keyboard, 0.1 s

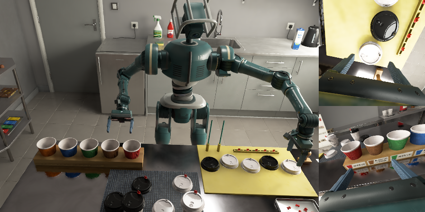R -194 813 1076, -2 38 -93, -100 0 2, 110. L 673 813 902, 0 100 0, 2 0 100, 96. Base. Camera 898, 1 52 85, 100 -3 0

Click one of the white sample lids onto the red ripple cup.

L> d1 f5 s1 q1
